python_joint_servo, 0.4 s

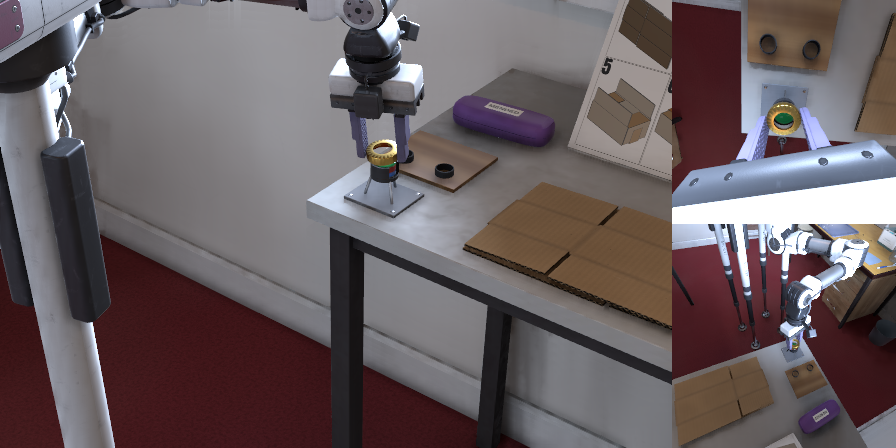R joints -24 99 86 111 89 87 -91, 668 -252 78, 15 -4 -99, 8 -100 6, 44. Torso joints 555. Base. Camera -542 -717 785, 77 34 -54, 40 -92 -1
arm.servo_j([-0.425, 1.719, 1.508, 1.930, 1.555, 1.524, -1.593])
arm.gripper.move(0.044)
torso.move(0.555)
base.move(0.000, 0.000, 0.000)

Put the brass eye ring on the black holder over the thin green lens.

arm.servo_j([-0.425, 1.710, 1.523, 1.933, 1.570, 1.513, -1.596])
arm.gripper.move(0.036)
